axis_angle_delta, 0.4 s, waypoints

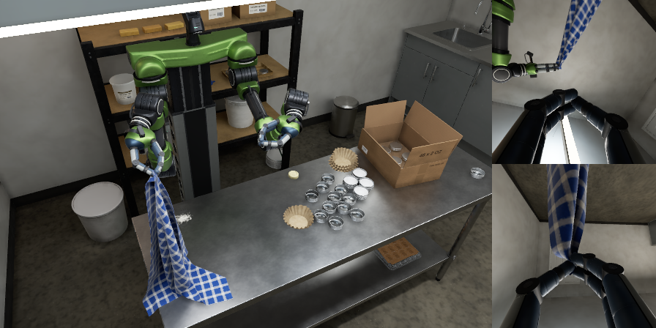R 736 -368 560, 87 8 -48, -13 99 -7, 0, tips 0 -8 144, 12 3 146, -12 4 147. L 738 -9 558, 25 -96 -10, 90 27 -34, 0, tips 0 5 145, 12 -3 146, -12 -4 146. Camera 1586 -471 1241, -70 33 -63, 43 90 0

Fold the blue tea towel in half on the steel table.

right position: 0.0 0.0 0.0; thumb: 0.0 1.2 -0.5; index: 0.0 -1.0 -0.5; middle: 0.0 -1.2 -0.6
left position: 0.0 0.0 0.0; gripper: 0.1; thumb: 0.0 -0.2 -0.1; index: 0.0 0.0 0.0; middle: 0.0 0.1 -0.1
